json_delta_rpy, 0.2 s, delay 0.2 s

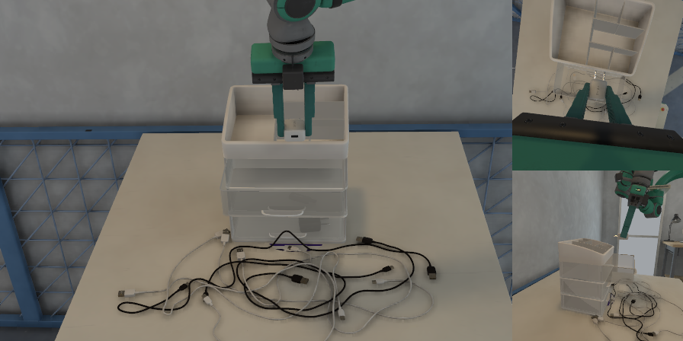R 258 731 298, 24 1 -97, 4 -100 0, 35. Camera -798 679 905, 83 10 -55, 8 -100 -5

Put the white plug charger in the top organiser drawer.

{"arm": {"position": {"x": -5.6, "y": 5.9, "z": -10.6}, "rotation": {"roll": -0.1, "pitch": 0.1, "yaw": -0.7}, "grip": 0.20}}
